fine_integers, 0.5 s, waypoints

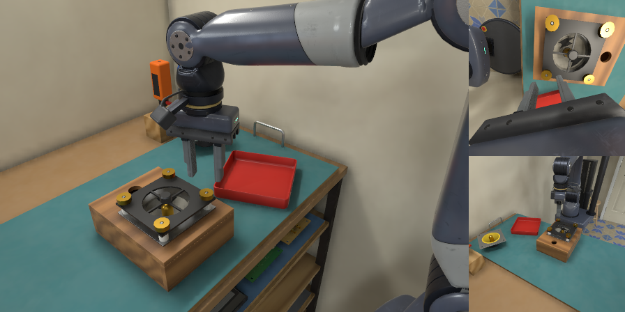R 467 118 168, -1 0 -100, 87 50 -1, 39. Camera 67 421 511, 62 -58 -53, -68 -73 0
46740,11823,16779,-15690,-27146,78,3931

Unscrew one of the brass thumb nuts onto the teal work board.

46506,11798,12423,-15808,-27079,42,3931
